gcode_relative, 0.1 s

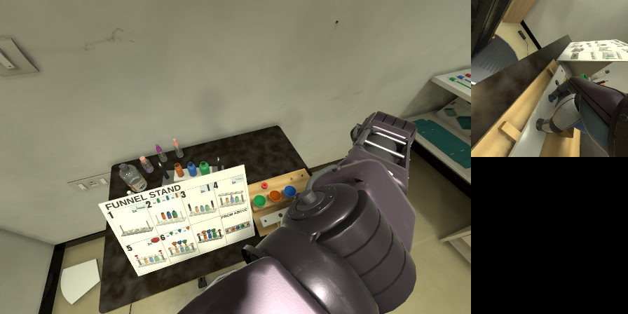R 150 -438 28, 21 -8 -97, 38 92 0, 23, tips 13 14 105, 13 63 105, 5 37 62, -8 34 56, -18 33 50. Base. Head -42 52. Camera 105 -54 744, 45 -41 -79, -68 -74 0

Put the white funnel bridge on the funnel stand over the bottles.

G91 G1 X0.0 Y0.0 Z0.0 A0.0 B0.0 C0.0 S6.1
M100 (thumb) 0.5 2.4 -0.5
M100 (index) 0.5 -2.1 -0.5
M100 (middle) 0.0 0.0 -1.5
M100 (ring) 0.0 0.0 -1.0
